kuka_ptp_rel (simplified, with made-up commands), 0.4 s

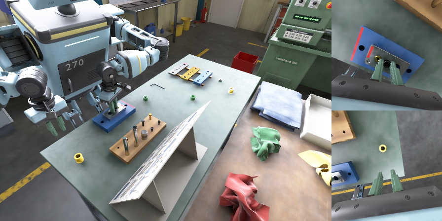R joints 131 68 -109 129 -84 85 56, 374 -300 151, 0 0 -100, 6 -100 0, 22. L joints 102 9 -94 111 81 -88 -60, 340 -30 61, 0 0 -100, 31 -95 0, 19. Torso joints 457. Base. Camera 944 -408 660, -44 60 -67, 78 62 4

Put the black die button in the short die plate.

L: PTP_REL {A1 -0.07, A2 0.01, A3 0.00, A4 -0.03, A5 -0.04, A6 0.00, A7 0.47}
L: GRIP(36.3)
